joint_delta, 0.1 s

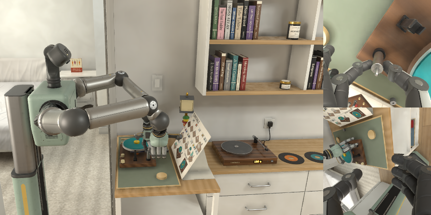R joints 132 64 -125 98 -61 46 -128, 539 -286 335, 7 61 -79, -9 -78 -61, 50, tips 0 -35 145, 23 33 147, 0 33 147, -23 33 146. L joints 98 32 -112 99 -68 4 97, 538 153 98, 3 -4 -100, -50 86 -5, 13, tips 0 17 144, 23 -78 145, 0 -14 146, -23 -77 145. Torso joints 749. Base. Camera 367 -1552 954, 13 94 -32, 99 -14 2

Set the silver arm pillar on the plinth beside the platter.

R500500500500500500500499t500500500i500500500m500500500r500500500 L497501499499503497499487t500494498i500500500m500508496r500500500 B500500500
